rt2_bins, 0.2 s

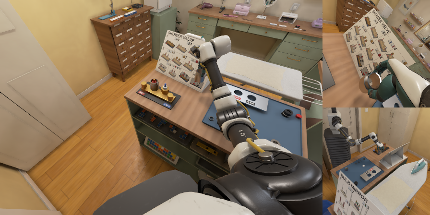R 553 -525 186, 0 0 -100, 87 -49 0, 45, tips 15 14 124, 24 75 126, 7 73 125, -10 43 56, -22 41 51. Base. Head -25 50. Camera 67 -37 642, 57 -27 -77, -42 -91 0

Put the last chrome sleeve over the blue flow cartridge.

0 128 128 128 128 128 128 173 128 128 128 128 128 128 128 128 128 128 128 128 128 128 128 124 135 147 128 128
